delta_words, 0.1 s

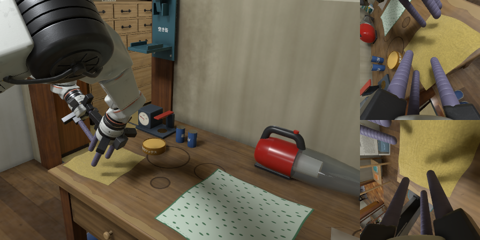R -229 470 782, -42 86 29, 84 25 48, 46. L -249 464 907, 64 59 -50, -77 41 -50, 46. Camera 529, 2 40 92, 100 -4 0

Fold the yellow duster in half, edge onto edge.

R right 17 down 1 away 8 tipnear 5 ccw 1 tipright 8 open 10 L up 3 near 14 tipnear 1 ccw 2 tipright 2 open 10
